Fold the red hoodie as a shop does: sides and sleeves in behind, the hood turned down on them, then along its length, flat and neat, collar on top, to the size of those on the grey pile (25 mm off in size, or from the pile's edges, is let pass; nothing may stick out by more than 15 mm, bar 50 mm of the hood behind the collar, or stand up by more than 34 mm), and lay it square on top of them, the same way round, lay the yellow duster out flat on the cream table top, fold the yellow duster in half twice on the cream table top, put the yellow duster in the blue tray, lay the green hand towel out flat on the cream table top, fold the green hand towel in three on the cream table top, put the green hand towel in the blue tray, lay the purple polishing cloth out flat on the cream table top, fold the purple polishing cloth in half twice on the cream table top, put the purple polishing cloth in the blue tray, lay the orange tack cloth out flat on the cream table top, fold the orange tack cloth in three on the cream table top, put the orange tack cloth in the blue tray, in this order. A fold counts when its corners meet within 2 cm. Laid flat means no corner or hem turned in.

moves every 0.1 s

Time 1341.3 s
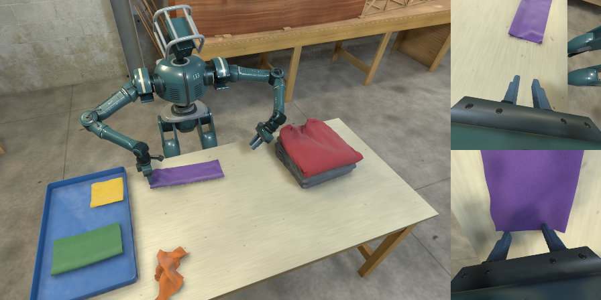C544 R400784484500600500541499409062e334712517 L538760522439577480469500595026e575700605

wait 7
R500502500
R500503500500500500503
R500503499500501500500
R500503499500501500503
R500503498
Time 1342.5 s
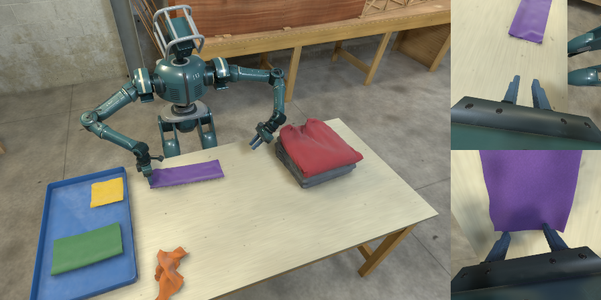C544 R400784484501600500540499408067e334712517 L538760522439577480469500595026e575701605

R500503499500501500504
R500503498
R500503499500501500503
R500503498
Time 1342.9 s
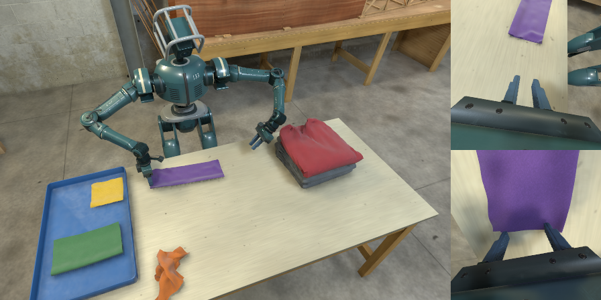C544 R400784483501600500539499408073e335712517 L538760522439577480469500595026e575701605

R500503498500501501504
hold
R500503499500501500503
R500503498
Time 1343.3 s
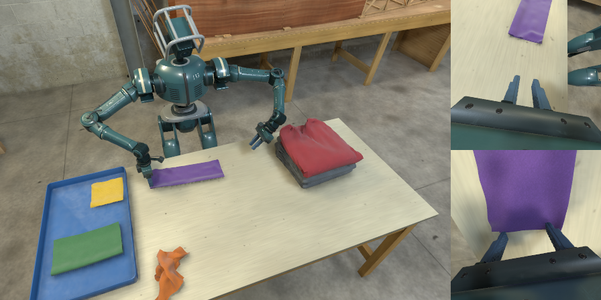C544 R401784483500600500538500407079e335713516 L538760522439577480469500595026e575701605

R500503499500501500500
hold
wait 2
R500500500
R500497500
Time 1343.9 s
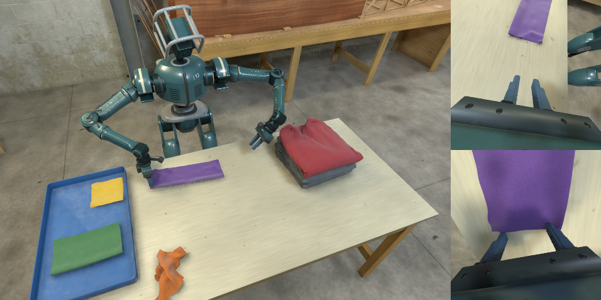C544 R401784482500600500537500407079e335713516 L538761522439577480469500595026e575701605

R500495500
R501492501500500500490
R508487503500498500500
R516481504500496500500
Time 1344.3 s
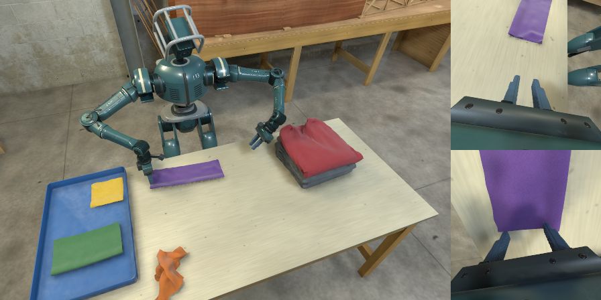C544 R403779483501600500539500408069e335712516 L538760522439577480469500595026e575701605

R520478504500496501500
R518478504500496501500
R511486503
hold
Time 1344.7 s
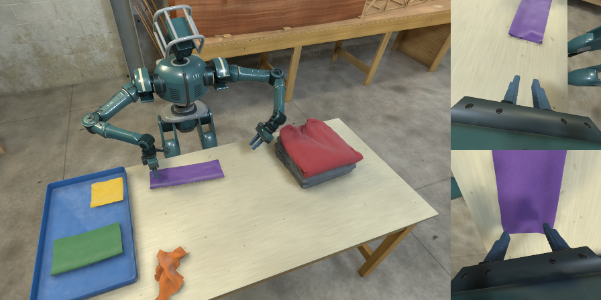C544 R409772485500600500543500410069e339711512 L538760522439577480469500595026e575700605

hold
hold
R513499502500493500482
R525498505501487500500
R529497506500485500500
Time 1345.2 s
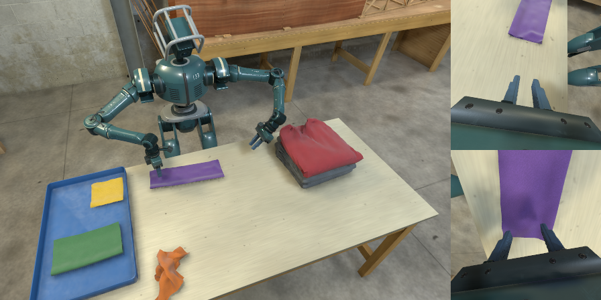C544 R415771486500600500552500415054e343712509 L538760522439577480469500595026e575700605

R528497506500485500500
R528497506500485500500
R528497506500485499500
R528496506500485499500
